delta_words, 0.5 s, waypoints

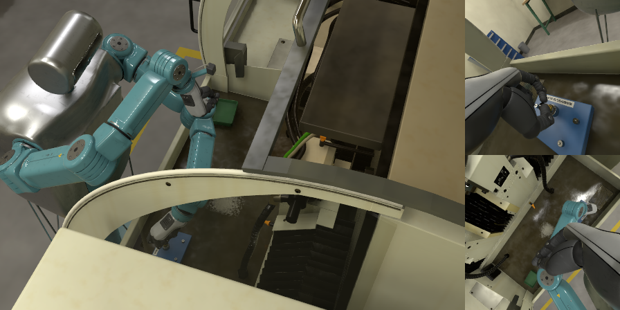R -47 1196 1109, 48 50 72, -6 84 -54, 0, tips 14 50 121, 21 44 123, 7 48 124. L -198 1618 910, 0 100 0, 83 0 56, 0, tips 19 -36 105, 24 -55 107, 7 -44 67. Base. Camera 1666, 0 79 61, 100 0 0

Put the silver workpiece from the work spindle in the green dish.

R right 0 open 1t504524485i497484490m498491495 L left 1 down 1 cw 28t500488494i497511493m500500496
